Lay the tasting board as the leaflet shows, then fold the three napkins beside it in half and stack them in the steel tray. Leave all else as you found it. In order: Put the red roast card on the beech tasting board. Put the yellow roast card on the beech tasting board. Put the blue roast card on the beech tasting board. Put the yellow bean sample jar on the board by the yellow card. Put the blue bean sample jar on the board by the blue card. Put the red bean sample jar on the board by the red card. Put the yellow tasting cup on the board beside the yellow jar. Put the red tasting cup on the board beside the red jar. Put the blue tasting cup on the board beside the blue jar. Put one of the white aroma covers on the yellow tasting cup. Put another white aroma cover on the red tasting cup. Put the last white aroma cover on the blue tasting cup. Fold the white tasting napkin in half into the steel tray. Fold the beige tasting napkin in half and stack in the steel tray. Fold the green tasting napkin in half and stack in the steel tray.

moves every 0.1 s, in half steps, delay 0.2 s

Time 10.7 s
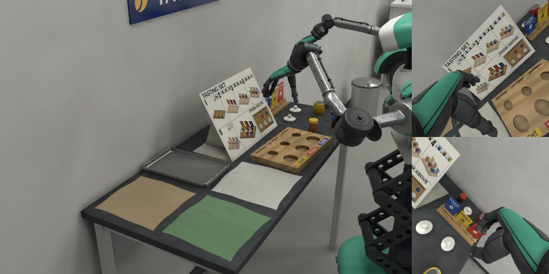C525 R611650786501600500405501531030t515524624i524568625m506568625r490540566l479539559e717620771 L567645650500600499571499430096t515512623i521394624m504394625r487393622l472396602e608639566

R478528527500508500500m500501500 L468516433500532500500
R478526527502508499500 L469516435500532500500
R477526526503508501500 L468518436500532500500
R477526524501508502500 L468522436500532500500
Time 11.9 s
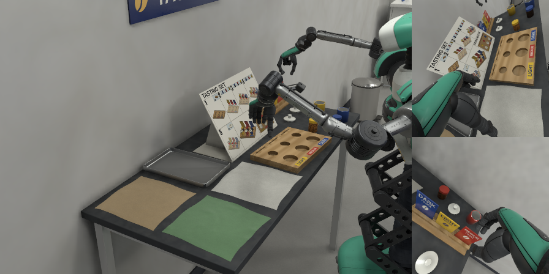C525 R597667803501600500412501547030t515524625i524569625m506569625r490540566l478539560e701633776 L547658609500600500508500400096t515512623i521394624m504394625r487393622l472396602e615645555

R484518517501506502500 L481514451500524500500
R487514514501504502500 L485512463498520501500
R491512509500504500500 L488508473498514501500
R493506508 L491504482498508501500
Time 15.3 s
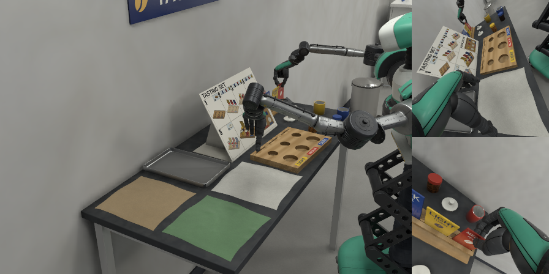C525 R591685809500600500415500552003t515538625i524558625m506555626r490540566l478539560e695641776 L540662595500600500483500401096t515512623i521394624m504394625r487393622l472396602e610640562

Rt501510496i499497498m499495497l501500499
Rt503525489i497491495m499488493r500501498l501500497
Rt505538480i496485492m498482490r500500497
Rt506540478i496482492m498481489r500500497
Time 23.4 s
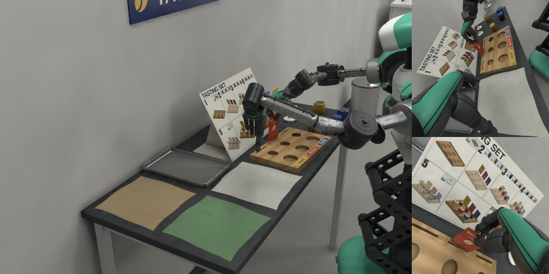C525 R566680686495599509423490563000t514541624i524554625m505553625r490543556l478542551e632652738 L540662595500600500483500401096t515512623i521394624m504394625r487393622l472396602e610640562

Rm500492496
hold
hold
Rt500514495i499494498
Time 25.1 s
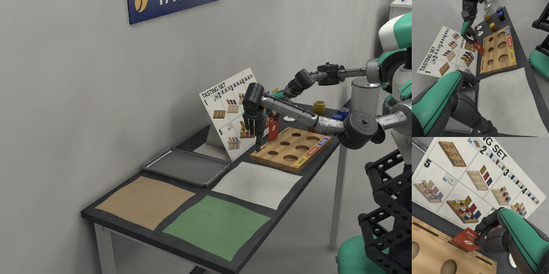C525 R566680687495600508421491561000t514541625i524554625m506553626r490543556l478542551e632652738 L540662595500600500483500401096t515512623i521394624m504394625r487393622l472396602e610640562

R501502502498494501500
hold
R500500500499498498500
hold
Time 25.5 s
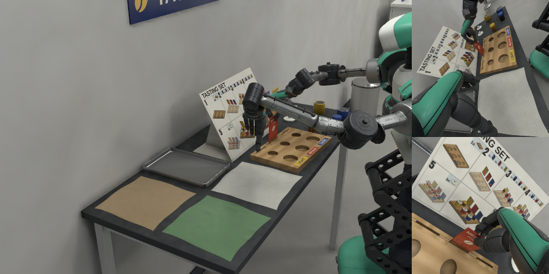C525 R566680687494600506418492557000t514541625i524554625m506553626r490543556l478542551e634652741 L540662595500600500483500401096t515512623i521394624m504394625r487393622l472396602e610640562

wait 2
R502498499
R504498498
R503500496
hold
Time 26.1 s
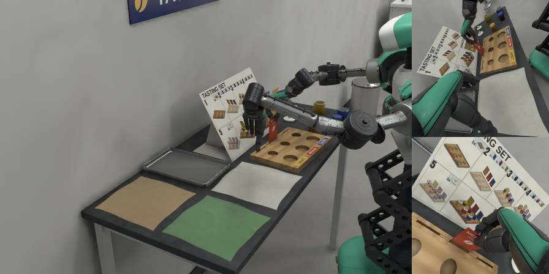C525 R566680687495600505418493556000t514541625i524554625m506553626r490543556l478542551e634652741 L540662595500600500483500401096t515512623i521394624m504394625r487393622l472396602e610640562

R502502499
R503502501
R501504502
R498504501
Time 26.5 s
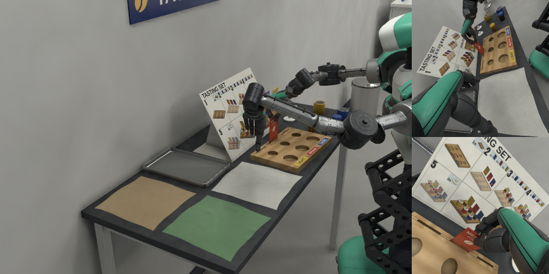C525 R566681686495600505418493556000t514541625i524554625m506553626r490543556l478542551e634653741 L540662595500600500483500401096t515512623i521394624m504394625r487393622l472396602e610640562

R498504501
R502506499e499496503
R502506499
R500506500
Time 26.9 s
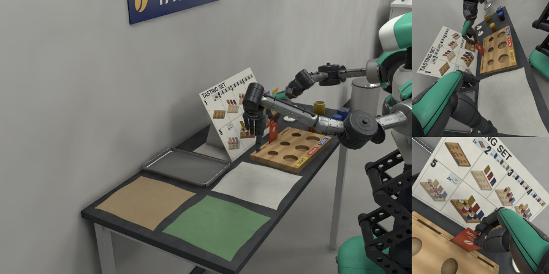C525 R566681686495600505418493556000t514541625i524554625m506553626r490543556l478542551e634653741 L540662595500600500483500401096t515512623i521394624m504394625r487393622l472396602e610640562

R500504500
R500506500t501514495i498493497
R500506500
R500506500
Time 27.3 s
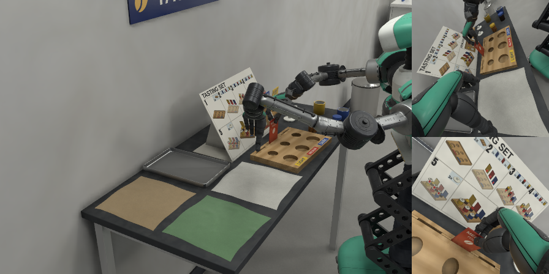C525 R566683686495600505418493556000t514541625i524554625m506553626r490543556l478542551e634653741 L540662595500600500483500401096t515512623i521394624m504394625r487393622l472396602e610640562

R502506499
R502506499
hold
R501502502
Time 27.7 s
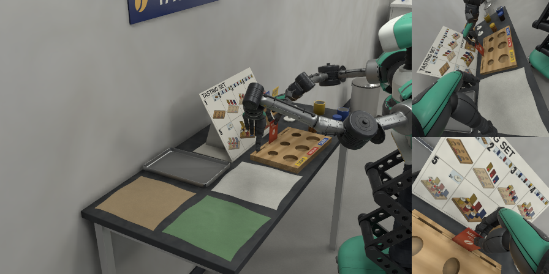C525 R566684686495600505418493556000t514540625i524554625m506553626r490543556l478542551e634654741 L540662595500600500483500401096t515512623i521394624m504394625r487393622l472396602e610640562

hold
R500500500
hold
hold
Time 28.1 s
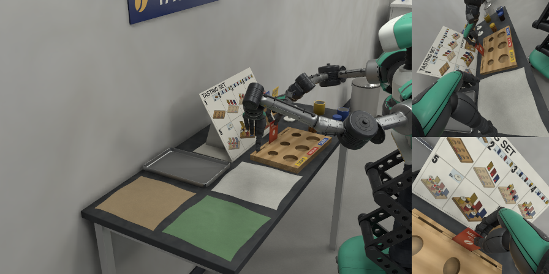C525 R566685686495600505418493556000t514540625i524554625m506553626r490543556l478542551e634654741 L540662595500600500483500401096t515512623i521394624m504394625r487393622l472396602e610640562

hold
R502502499
R502504499
hold
R500506500
R500500500
hold
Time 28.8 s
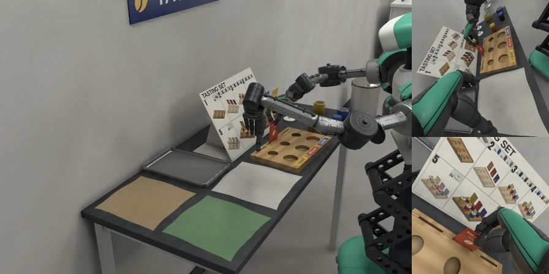C525 R566685686494600505418492556000t514540625i523554625m506553626r490543556l478542551e634654741 L540662595500600500483500401096t515512623i521394624m504394625r487393622l472396602e610640562

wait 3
R500500500
Rt500508497i499496499m500496498
Rt500501500i500499500m500499500
Rt500499500i500501500m500501500
Rt500499500i500502500m500502500
Rt500499500i500503500m500502500
Rt500498500i500503500m500503500
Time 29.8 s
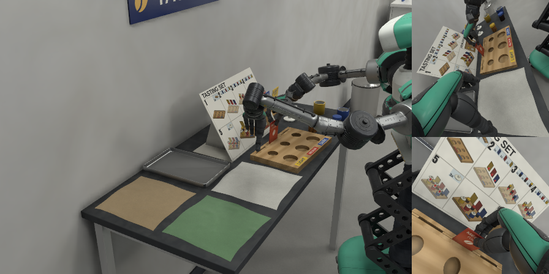C525 R566685686495600505418493556001t514538625i524555625m506554626r490543556l478542551e634654741 L540662595500600500483500401096t515512623i521394624m504394625r487393622l472396602e610640562

Rt500492500i500508500m500507500r500499502l500499501
Rt500487499i500513500m500512499r500500504l501498505
Rt501488499m500512499r500499504l500499503
Ri500506500m500508500r500498506l501499506
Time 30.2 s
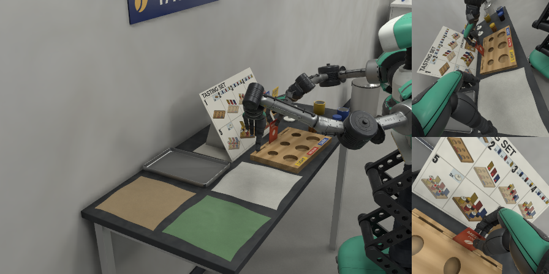C525 R566685686495600505418493556011t514534625i524561625m506559626r490542557l478541552e634654741 L540662595500600500483500401096t515512623i521394624m504394625r487393622l472396602e610640562

Rr500498505
Rr500500503l501499504
Rr500500502
Rr500500502
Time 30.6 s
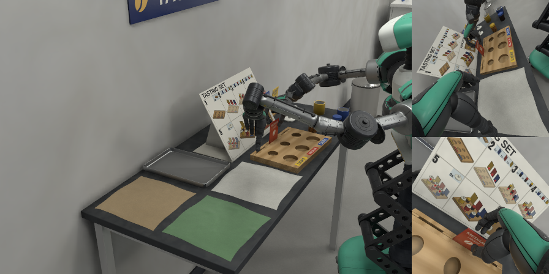C525 R566685686495600505418493556030t515524624i524569625m506569625r490541564l479540558e634654741 L540662595500600500483500401096t515512623i521394624m504394625r487393622l472396602e610640562

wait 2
R500494500
R500486500
R500476500
R500468500
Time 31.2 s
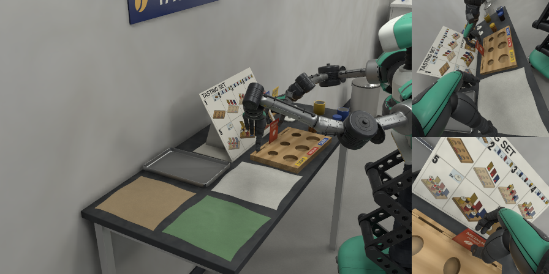C525 R566684686495600505418493556031t515524624i524569625m506569625r490541566l479539559e634654741 L540662595500600500483500401096t515512623i521394624m504394625r487393622l472396602e610640562

R501460502
R506456506
R516464525
R525476550
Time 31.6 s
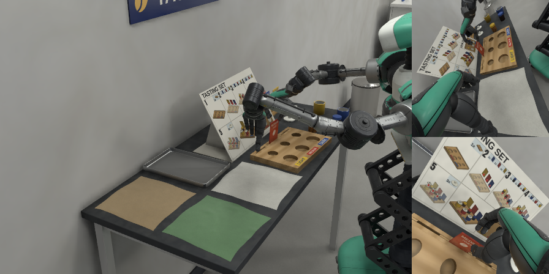C525 R566677687495600505418493556031t515524624i524569625m506569625r490541566l479539559e633652741 L540662595500600500483500401096t515512623i521394624m504394625r487393622l472396602e610640562

R530486572e544494560
R533492582e554494566
R534496584500500500500e560496565
R531498583e564496561
